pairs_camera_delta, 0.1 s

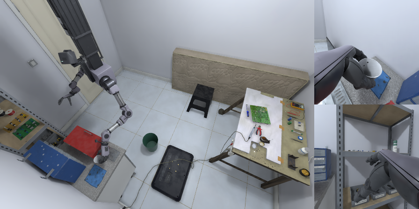R -1103 -2 1636, -5 100 -3, -79 -5 -62, 96, tips 15 -12 123, 26 105 124, 5 106 125, -16 106 122, -40 102 103. L -541 509 1263, -58 78 23, -61 -61 51, 55, tips 15 -11 125, 24 -82 126, 5 -81 126, -13 -76 122, -34 -76 110. Base. Camera 1419, -7 -60 -80

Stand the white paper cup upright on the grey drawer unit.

R: position x=+0 y=+0 z=+0 rotation rx=+0.0 ry=+0.0 rz=-0.1 thumb thumb_x=+0 thumb_y=+0 thumb_z=+0 | L: position x=+6 y=+27 z=+30 rotation rx=-0.2 ry=-0.6 rz=-1.2 grip=-15 thumb thumb_x=+0 thumb_y=-3 thumb_z=+0 index index_x=+0 index_y=+2 index_z=+0 middle middle_x=+0 middle_y=+2 middle_z=+0 ring ring_x=+0 ring_y=+0 ring_z=+0 little little_x=+0 little_y=-1 little_z=+0 | base forward=+0 left=+0 turn_left=+0.0
